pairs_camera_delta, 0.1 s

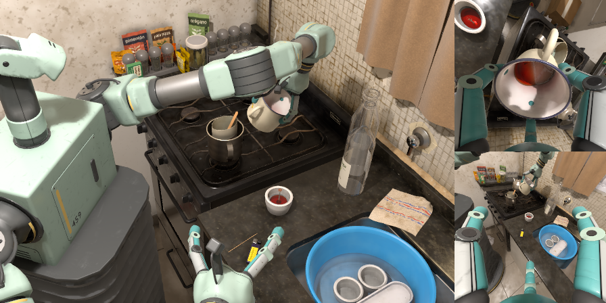R 18 174 837, 22 -38 90, 89 45 -3, 142, tips 0 -82 147, 71 41 147, -71 41 147. L 133 -128 1376, -35 61 71, -93 -29 -21, 92, tips 0 58 147, 45 -23 146, -47 -25 147. Camera 1072, 0 -74 -67

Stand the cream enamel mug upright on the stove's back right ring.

R: position x=+0 y=+0 z=+1 | L: position x=+23 y=-15 z=+61 rotation rx=-1.5 ry=+0.0 rz=-13.4 grip=-15 thumb thumb_x=-1 thumb_y=-25 thumb_z=-3 index index_x=-21 index_y=+13 index_z=-4 middle middle_x=+31 middle_y=+24 middle_z=-9
